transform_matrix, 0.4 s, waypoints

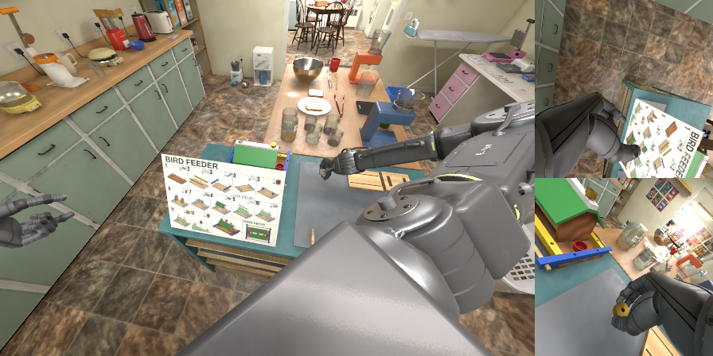R 358 -502 113, -1 0 -100, 85 -52 -1, 18, tips 12 24 104, 20 54 105, 5 55 105, -9 36 47, -18 35 43. L 505 201 355, 22 -89 -40, 2 -41 91, 25, tips 13 -13 105, 13 -66 106, 6 -37 62, -8 -34 56, -18 -33 50. Base. Head -35 52. Camera 114 -44 685, 50 -35 -79, -57 -82 0
right matrix: 0.520 0.854 -0.007 0.358 0.854 -0.520 0.000 -0.502 -0.004 -0.006 -1.000 0.113; gripper: 0.018; thumb: 0.012 0.024 0.104; index: 0.020 0.054 0.105; middle: 0.005 0.055 0.105; ring: -0.009 0.036 0.047; little: -0.018 0.035 0.043
left matrix: 0.975 0.016 0.221 0.505 0.208 -0.407 -0.889 0.201 0.075 0.913 -0.400 0.355; gripper: 0.025; thumb: 0.013 -0.013 0.105; index: 0.013 -0.066 0.106; middle: 0.006 -0.037 0.062; ring: -0.008 -0.034 0.056; little: -0.018 -0.033 0.050
base: 0.000 0.000 0.000
head: -0.611 0.906

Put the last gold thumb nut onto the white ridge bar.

right matrix: 0.448 0.894 -0.004 0.429 0.894 -0.448 -0.003 -0.505 -0.004 -0.002 -1.000 0.140; gripper: 0.003; thumb: 0.013 0.035 0.101; index: 0.019 0.049 0.103; middle: 0.005 0.048 0.103; ring: -0.009 0.035 0.047
left matrix: 0.975 0.016 0.221 0.505 0.208 -0.407 -0.890 0.201 0.075 0.913 -0.400 0.355; middle: 0.005 -0.037 0.062; ring: -0.008 -0.034 0.055
head: -0.608 0.907
